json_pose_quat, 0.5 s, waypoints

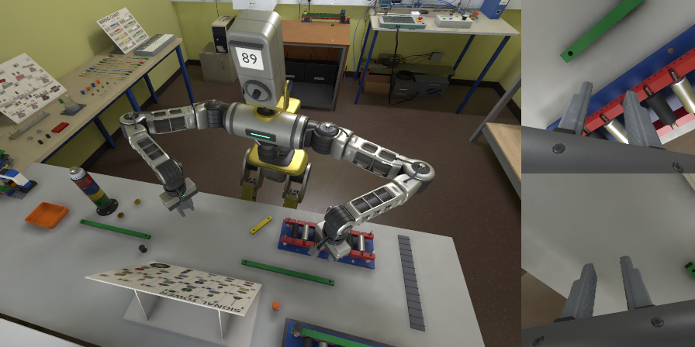R 400 -179 928, 0 0 -100, 92 -40 0, 28. L 359 327 886, 0 0 -100, -68 -74 0, 36. Base. Camera 745 279 1665, -61 -28 -74, -37 93 -4
{"right": {"position": [0.400, -0.179, 0.928], "rotation": [0.001, 0.837, 0.546, 0.000], "gripper": 0.028}, "left": {"position": [0.359, 0.327, 0.886], "rotation": [0.001, -0.932, 0.362, 0.002], "gripper": 0.036}, "base": [0.000, 0.000, 0.000]}

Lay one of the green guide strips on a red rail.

{"right": {"position": [0.400, -0.180, 0.927], "rotation": [0.000, 0.837, 0.546, 0.000]}, "left": {"position": [0.437, 0.244, 0.896], "rotation": [-0.001, -0.769, 0.639, 0.000]}}
